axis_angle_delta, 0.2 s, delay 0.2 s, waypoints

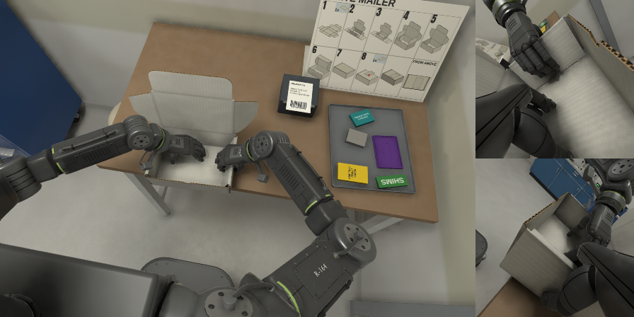R 459 -143 826, 0 4 -100, -2 100 4, 21, tips 13 26 103, 18 60 105, 3 61 105, -11 63 102, -23 58 92. L 471 -5 814, 1 -2 -100, -31 95 -2, 78, tips 13 6 105, 17 -83 106, 3 -85 105, -11 -86 103, -23 -86 87. Base. Camera 124 -215 1652, 41 6 -91, 18 -98 1

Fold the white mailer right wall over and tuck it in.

right position: -0.2 -0.2 0.2; rotation: 0.93 -0.36 -0.04 0.5; gripper: 0.4; thumb: 0.1 1.7 -0.6; index: 0.0 -1.3 -0.3; middle: 0.0 -0.7 -0.2; ring: 0.0 -0.3 0.0; little: 0.0 -0.2 0.0
left position: 0.0 -0.2 -1.2; rotation: -0.64 0.76 0.12 0.6; gripper: 8.0; thumb: 0.0 0.0 0.0; index: 0.0 -0.3 -0.1; middle: 0.0 0.0 0.0; ring: 0.0 0.0 0.0; little: 0.0 0.0 0.0
